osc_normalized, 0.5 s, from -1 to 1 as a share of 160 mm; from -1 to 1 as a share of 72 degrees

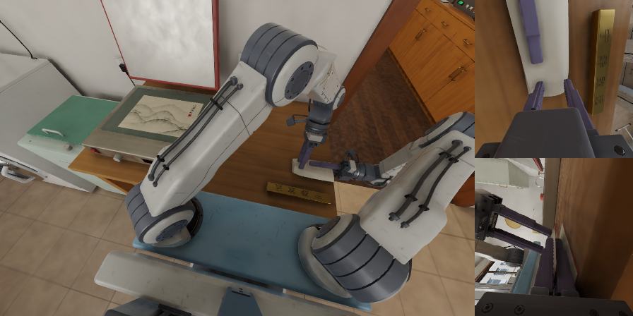R 595 -205 797, -3 100 -1, 0 -1 -100, 2. L 578 -154 820, -35 0 -94, -94 0 35, 32. Camera 227 15 1335, 52 12 -84, 22 -98 0

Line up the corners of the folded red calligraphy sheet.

[0.000, 0.000, 0.000, 0.000, 0.000, 0.000, 1.00, -0.021, 0.003, -0.106, -0.004, -0.113, 0.000, 0.21]
